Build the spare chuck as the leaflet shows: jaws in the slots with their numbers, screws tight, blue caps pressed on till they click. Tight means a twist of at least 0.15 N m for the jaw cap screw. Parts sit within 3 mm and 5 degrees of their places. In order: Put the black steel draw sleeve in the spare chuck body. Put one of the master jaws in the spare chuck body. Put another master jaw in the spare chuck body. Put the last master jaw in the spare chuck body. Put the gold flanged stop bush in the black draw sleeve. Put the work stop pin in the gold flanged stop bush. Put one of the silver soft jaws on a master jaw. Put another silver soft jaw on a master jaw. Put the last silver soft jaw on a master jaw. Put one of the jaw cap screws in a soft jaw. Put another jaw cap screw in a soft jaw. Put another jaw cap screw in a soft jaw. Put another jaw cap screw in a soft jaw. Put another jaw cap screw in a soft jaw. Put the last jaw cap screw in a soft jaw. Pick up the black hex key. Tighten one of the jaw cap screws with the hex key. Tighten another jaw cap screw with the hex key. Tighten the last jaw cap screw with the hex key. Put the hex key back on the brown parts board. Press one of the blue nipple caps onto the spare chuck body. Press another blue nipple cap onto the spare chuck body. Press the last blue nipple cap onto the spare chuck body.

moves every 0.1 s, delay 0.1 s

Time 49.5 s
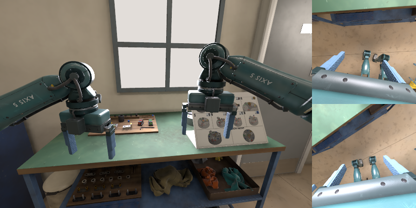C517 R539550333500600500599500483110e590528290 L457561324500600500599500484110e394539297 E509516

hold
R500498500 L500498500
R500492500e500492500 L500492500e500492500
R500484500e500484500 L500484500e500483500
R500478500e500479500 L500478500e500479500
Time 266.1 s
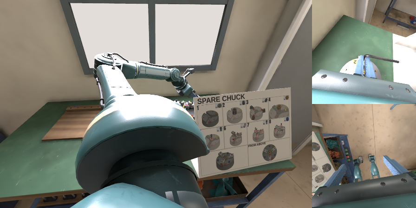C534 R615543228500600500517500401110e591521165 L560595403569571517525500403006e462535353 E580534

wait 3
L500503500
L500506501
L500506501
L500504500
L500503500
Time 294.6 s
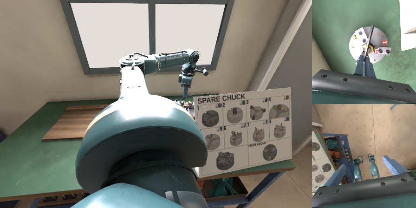C534 R615543228500600500517500401110e591521165 L541592403500600500477500403006e479536360 E580534

L496501501500495500500
hold
L500500500500500500500
hold
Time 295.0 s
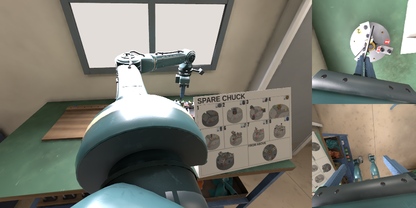C534 R615543228500600500517500401110e591521165 L540592403500600500484500401006e478536359 E580534

hold
hold
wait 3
L499504500
L499507500
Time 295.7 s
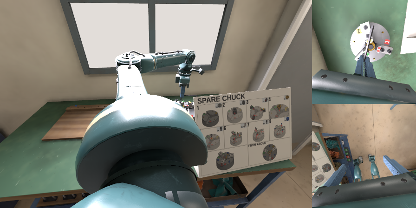C534 R615543228500600500517500401110e591521165 L540593403500600500484500401006e478536359 E580534

L499506500
L500504500
L501503500
L501503500
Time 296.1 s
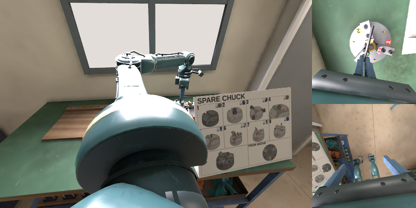C534 R615543228500600500517500401110e591521165 L540595403500600500484500401006e478536359 E580534

L501505500
L501506500
L501503500
hold
hold
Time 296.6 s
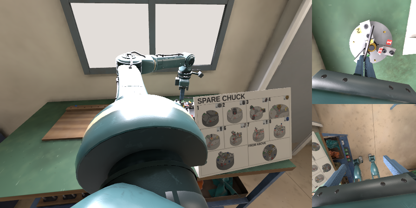C534 R615543228500600500517500401110e591521165 L540596403500600500484500401006e478536360 E580534

L501503500500500500515
L501503500500500500507
hold
hold
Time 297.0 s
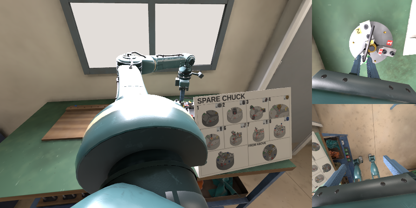C534 R615543228500600500517500401110e591521165 L540597403499600500484500401013e478536359 E580534

hold
hold
L494499500500495499500
L482499500500486499500
L476499508500485500500
